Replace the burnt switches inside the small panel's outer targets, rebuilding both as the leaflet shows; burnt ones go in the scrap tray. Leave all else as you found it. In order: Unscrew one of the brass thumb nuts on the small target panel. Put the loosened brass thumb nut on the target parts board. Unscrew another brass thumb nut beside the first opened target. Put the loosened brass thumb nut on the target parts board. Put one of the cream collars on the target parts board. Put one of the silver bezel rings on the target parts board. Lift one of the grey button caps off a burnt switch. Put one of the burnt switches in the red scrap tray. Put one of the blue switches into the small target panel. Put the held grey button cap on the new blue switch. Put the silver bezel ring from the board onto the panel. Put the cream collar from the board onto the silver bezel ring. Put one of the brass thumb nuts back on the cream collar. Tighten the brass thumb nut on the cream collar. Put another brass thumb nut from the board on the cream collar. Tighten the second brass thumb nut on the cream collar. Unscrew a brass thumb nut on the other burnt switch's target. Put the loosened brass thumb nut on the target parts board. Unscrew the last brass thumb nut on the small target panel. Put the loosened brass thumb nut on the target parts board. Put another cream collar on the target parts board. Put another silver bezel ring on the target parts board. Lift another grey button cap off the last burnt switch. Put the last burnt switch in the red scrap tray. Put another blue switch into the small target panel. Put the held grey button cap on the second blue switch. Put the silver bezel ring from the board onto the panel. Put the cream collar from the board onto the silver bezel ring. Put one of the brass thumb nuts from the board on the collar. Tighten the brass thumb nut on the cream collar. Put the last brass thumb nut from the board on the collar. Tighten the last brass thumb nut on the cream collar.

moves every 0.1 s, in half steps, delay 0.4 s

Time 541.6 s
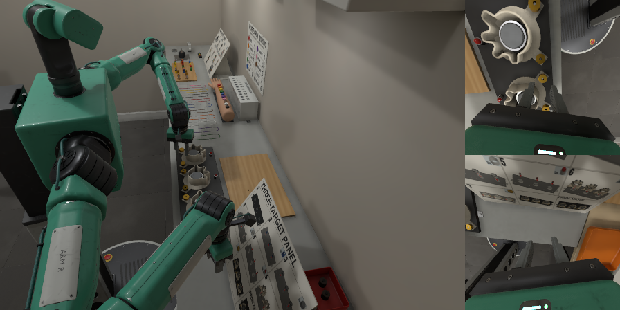C539 R496679355500600500549500413038e446623276 L448707509500600500400500506033e406615583

L488536547502496499500
L495546521
L500542504500498500500
L501532502
L498516501
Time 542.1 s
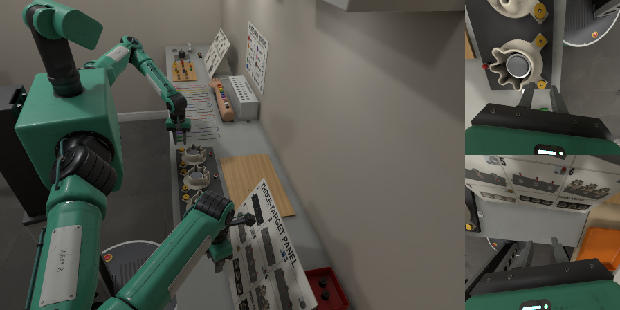C539 R496679355500600500549500413038e446624276 L443709531500600499400500499033e379617588

hold
hold
hold
hold
hold
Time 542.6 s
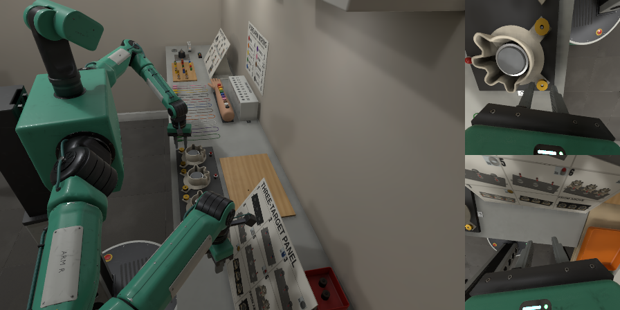C539 R496679355500600500549500413038e446624276 L443719534500600500400500497033e380620588

L499500498
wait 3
L500506500
L500514500
L500518500
L498518501
